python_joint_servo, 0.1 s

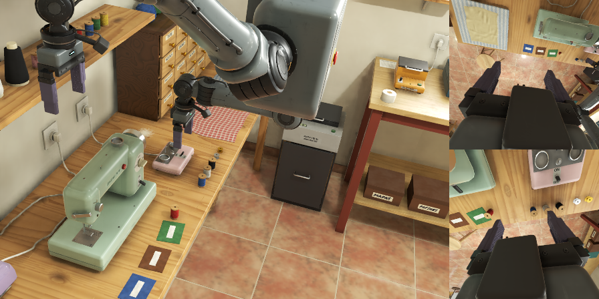R joints -11 -1 5 105 -7 -93 3, 368 -261 982, 0 0 -100, 0 -100 0, 94. L joints -27 139 32 116 -65 35 149, 436 310 1412, 0 0 -100, 0 -100 0, 94. Torso joints 696. Base. Camera -121 1096 1940, 19 -80 -57, -95 -30 9
right.servo_j([-0.193, -0.024, 0.083, 1.824, -0.131, -1.630, 0.044])
right.gripper.move(0.094)
left.servo_j([-0.466, 2.425, 0.564, 2.016, -1.128, 0.618, 2.601])
left.gripper.move(0.094)
torso.move(0.696)
base.move(0.000, 0.000, 0.000)

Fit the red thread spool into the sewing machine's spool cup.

right.servo_j([-0.202, -0.027, 0.094, 1.833, -0.133, -1.630, 0.036])
left.servo_j([-0.466, 2.425, 0.564, 2.015, -1.128, 0.618, 2.600])
base.move(0.003, 0.003, 0.000)
